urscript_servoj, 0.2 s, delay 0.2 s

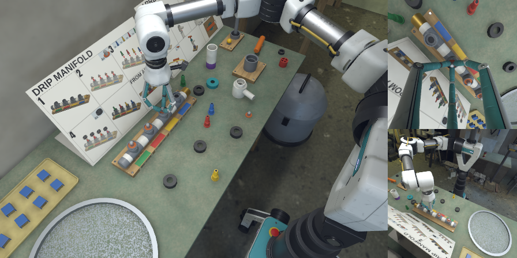R joints 102 26 -99 75 -83 86 119, 623 -57 87, 0 0 -100, -33 94 0, 8, tips 0 -11 199, 9 5 199, -9 4 199. Torso joints 279. Base. Camera 223 403 827, 29 -49 -82, -85 -52 1
servoj([1.7782, 0.4523, -1.7199, 1.3058, -1.4532, 1.4987, 2.0720])
rq_move(243)
set_thumb([0.000, -0.011, 0.199])
set_index([0.009, 0.005, 0.199])
set_middle([-0.009, 0.004, 0.199])
set_torso([0.279])
set_base([0.000, 0.000, 0.0000])

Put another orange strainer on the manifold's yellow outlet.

servoj([1.7880, 0.4554, -1.7105, 1.3081, -1.4463, 1.5140, 1.9889])
rq_move(236)
set_thumb([0.000, -0.014, 0.199])
set_index([0.012, 0.006, 0.199])
set_middle([-0.011, 0.006, 0.199])
